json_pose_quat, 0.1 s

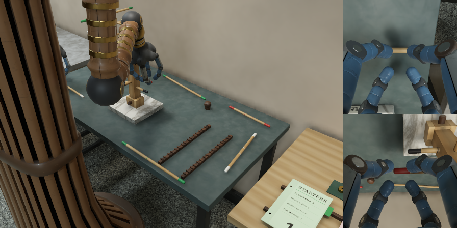R 453 -90 983, 25 -6 -97, 82 55 18, 36, tips 0 -28 179, 28 0 179, 0 28 179, -28 0 179. L 461 560 817, 0 0 -100, -55 84 0, 40, tips 0 30 179, 30 0 179, 0 -30 179, -30 0 179. Camera -573 -857 1657, 70 44 -56, 53 -84 1
{"right": {"position": [0.453, -0.090, 0.983], "rotation": [0.126, 0.474, 0.871, 0.035], "gripper": 0.036, "thumb": [0.000, -0.028, 0.179], "index": [0.028, 0.000, 0.179], "middle": [0.000, 0.028, 0.179], "ring": [-0.028, 0.000, 0.179]}, "left": {"position": [0.461, 0.560, 0.817], "rotation": [0.000, -0.286, 0.958, -0.001], "gripper": 0.040, "thumb": [0.000, 0.030, 0.179], "index": [0.030, 0.000, 0.179], "middle": [0.000, -0.030, 0.179], "ring": [-0.030, 0.000, 0.179]}}

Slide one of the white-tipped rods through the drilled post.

{"right": {"position": [0.448, -0.103, 0.989], "index": [0.029, 0.000, 0.179], "ring": [-0.029, 0.000, 0.179]}, "left": {"thumb": [0.000, 0.029, 0.179]}}
